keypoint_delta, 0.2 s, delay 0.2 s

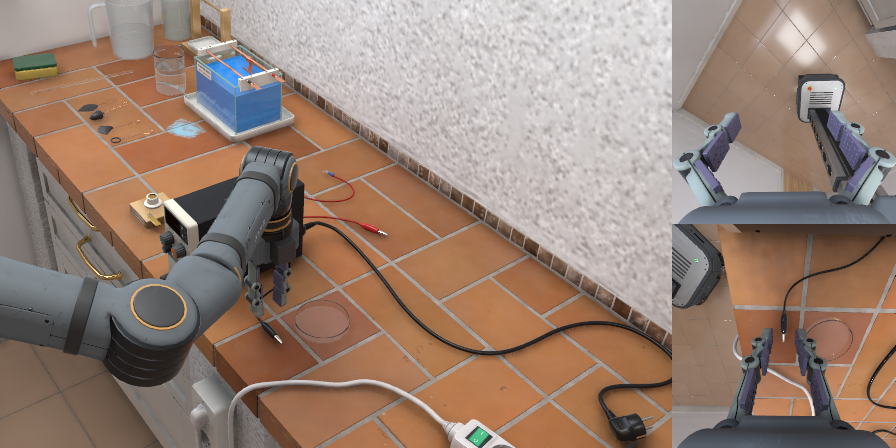R -59 837 923, 0 100 0, 79 0 61, 29. L -953 641 1016, 0 100 0, 99 0 -13, 106. Camera 908, 3 60 80, 100 -5 0

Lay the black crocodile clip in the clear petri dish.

R500537500505499504498499499 L500500500500500500500500500
